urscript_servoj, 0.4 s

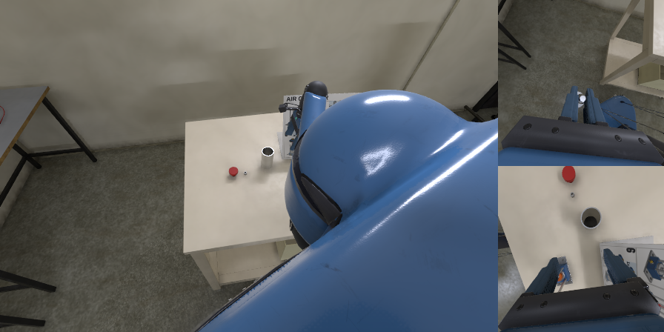R joints 60 40 64 13 -111 77, 397 -672 195, 13 21 -97, 74 -67 -5, 82. L joints 37 -7 122 34 -100 118, 421 317 174, 47 -33 -82, -58 -81 0, 15. Torso joints 843. Base. Head -48 52. Camera 81 -56 877, 41 -46 -79, -74 -67 0
servoj([1.0522, 0.7062, 1.1102, 0.2354, -1.9322, 1.3376]) # right
rq_move(32) # right
servoj([0.6380, -0.1276, 2.1302, 0.5889, -1.7523, 2.0643]) # left
rq_move(213) # left
set_torso([0.843])
set_base([0.000, 0.000, 0.0000])
set_head([-0.8388, 0.9076])

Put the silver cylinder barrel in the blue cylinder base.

servoj([0.8381, 0.6910, 1.0236, 0.0373, -1.7314, 1.3121]) # right
servoj([0.6394, -0.1299, 2.1359, 0.5905, -1.7547, 2.0646]) # left
rq_move(255) # left
set_base([0.000, 0.000, 0.0002])
set_head([-0.8372, 0.9078])
